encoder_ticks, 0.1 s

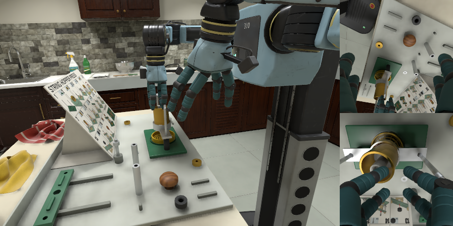R joints 93 14 -93 97 -89 87 163, 417 24 177, 3 0 -100, -17 99 0, 19, tips 19 -18 131, 19 17 131, -19 18 131, -19 -18 131. L joints 98 100 -81 143 -73 87 75, 315 279 250, 13 -22 -97, 85 52 0, 112, tips 18 66 131, 19 -66 131, -19 -66 131, -19 66 131. Torso joints 758. Base. Camera 398 680 377, -3 -94 -34, -100 5 -4
3111,2211,986,3156,1036,3034,3907,19,19,-18,131,19,17,131,-19,18,131,-19,-18,131,3162,3190,1129,3671,1214,3035,2902,112,18,66,131,19,-66,131,-19,-66,131,-19,66,131,758,0,0,2048

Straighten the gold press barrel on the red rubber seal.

3121,2213,997,3154,1048,3045,3903,19,19,-18,131,19,18,131,-19,17,131,-19,-18,131,3162,3190,1129,3671,1214,3035,2902,112,18,66,131,19,-65,131,-19,-65,131,-19,65,131,758,0,0,2048
